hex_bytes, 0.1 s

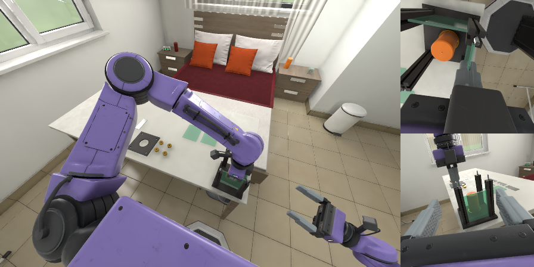R 330 504 115, -77 -4 63, 63 0 77, 94. L 132 530 213, 0 100 0, -42 0 -91, 3. Base. Camera 693, 0 77 63, 100 0 0

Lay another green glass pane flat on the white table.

8008008008008008000008037FC7DC800800800F62800800800
